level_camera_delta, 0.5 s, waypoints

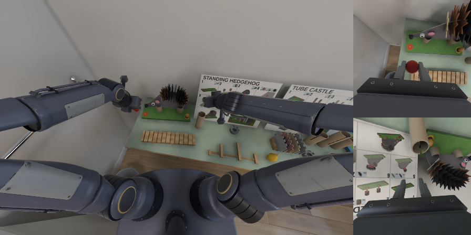R 170 465 451, -16 66 73, -98 -2 -20, 34. L -215 477 404, 4 91 42, 99 0 -10, 32. Base. Head 0 54. Camera 683, 0 81 58, 100 0 0

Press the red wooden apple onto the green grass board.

R500500500 L497555546500495500468 B500500500 E500500
